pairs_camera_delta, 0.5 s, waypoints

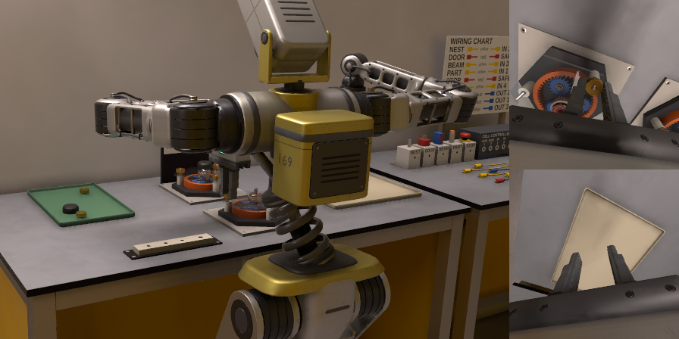R 258 -77 1899, -4 97 25, -94 -12 33, 40. L -65 58 1736, -3 97 25, -63 -22 75, 24. Base. Camera 1409, 4 -97 -25

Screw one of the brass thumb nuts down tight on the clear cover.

R: position x=-1 y=+0 z=-1 | L: position x=-1 y=+0 z=-1 rotation rx=-2.4 ry=+60.9 rz=+16.3 grip=-24 | base forward=+0 left=+0 turn_left=+0.0
